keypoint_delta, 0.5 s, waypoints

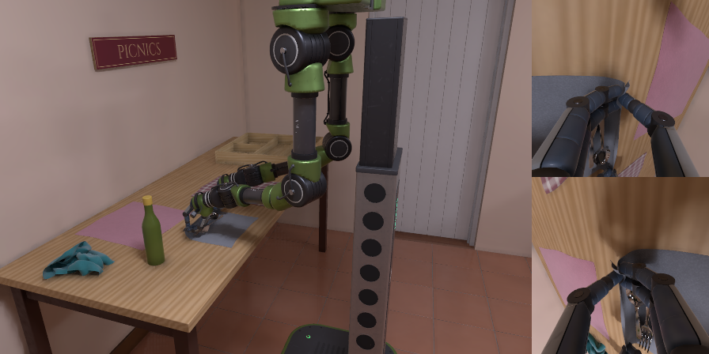R -235 683 1552, -51 84 19, 78 54 -30, 0, tips 0 -5 146, 12 7 147, -12 6 147. L -310 682 1359, -51 84 19, -79 -54 29, 0, tips 0 6 146, 12 -6 147, -12 -6 147. Base. Camera 726, -1 34 94, 100 3 0

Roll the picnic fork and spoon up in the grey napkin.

R529515489470470512466476514t500519490i500486493m500486493 L528515487470470511466476513t500482490i500514493m500514493 B500500500
